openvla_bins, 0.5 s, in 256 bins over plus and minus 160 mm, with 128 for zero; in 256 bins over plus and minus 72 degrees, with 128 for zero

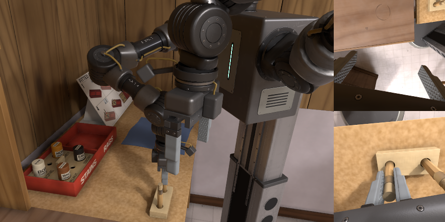R -7 235 933, -3 90 42, -3 42 -91, 17. L 40 69 483, -3 91 42, 52 -34 78, 110. Base. Camera 683, 3 -91 -42

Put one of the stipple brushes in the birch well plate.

110 61 103 128 120 125 0 128 128 128 128 128 128 255 128 128 128
